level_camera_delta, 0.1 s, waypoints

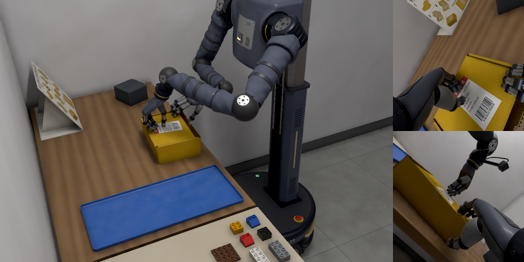R -103 873 1553, -66 73 -16, -60 -64 -47, 72, tips 15 3 124, 20 89 126, 4 90 125, -13 91 121, -27 92 108. L -188 834 1435, 20 98 -3, 96 -21 -18, 16, tips 15 -31 124, 21 -62 126, 4 -62 126, -12 -63 122, -28 -65 109. Base. Camera 1733, -3 52 85, 100 5 0

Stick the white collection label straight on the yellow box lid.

R498508502502501498484t500501501i500489501m500499500l500500499 L510510500500501500501t500500500i500500500m500500500 B500500500
